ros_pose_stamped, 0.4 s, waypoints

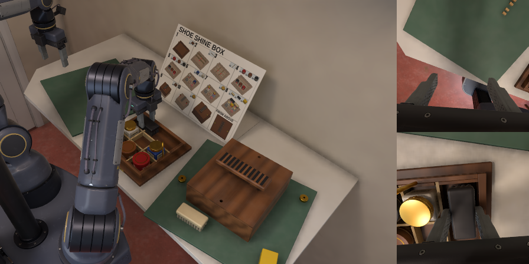R 484 86 950, 0 -1 -100, 100 -3 0, 40. L 356 407 1119, 0 0 -100, 26 -96 0, 80. Base. Camera -108 -627 1825, 55 44 -71, 66 -75 5
right_pose: {position: {x: 0.4836, y: 0.0862, z: 0.9503}, orientation: {x: 0.718, y: 0.696, z: -0.004, w: 0.001}}
right_gripper: {position: 0.0400}
left_pose: {position: {x: 0.3556, y: 0.4072, z: 1.1191}, orientation: {x: -0.991, y: -0.132, z: 0.001, w: 0.000}}
left_gripper: {position: 0.0804}
base: {forward: 0.0000, left: 0.0000, turn_left: 0.000}

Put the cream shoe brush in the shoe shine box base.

right_pose: {position: {x: 0.4828, y: 0.0851, z: 0.9594}, orientation: {x: 0.718, y: 0.696, z: -0.004, w: 0.001}}
right_gripper: {position: 0.0540}
left_pose: {position: {x: 0.3556, y: 0.4073, z: 1.1191}, orientation: {x: -0.991, y: -0.132, z: 0.001, w: 0.000}}
base: {forward: 0.0000, left: -0.0001, turn_left: 0.000}
